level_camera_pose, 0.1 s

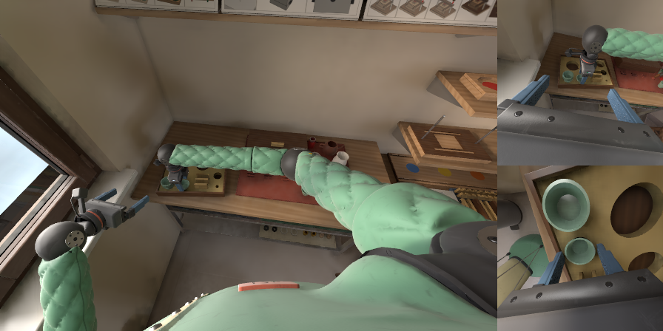R -314 811 518, 0 100 0, 1 0 100, 62. L -391 581 319, 19 50 84, 98 0 -22, 110. Base. Head -13 52. Camera 867, 0 79 61, 100 0 0
R422703380500600500501500600062 L402645330519550584598500478110 B500500500 E500500

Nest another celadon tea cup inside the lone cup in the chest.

R422698380 E501500
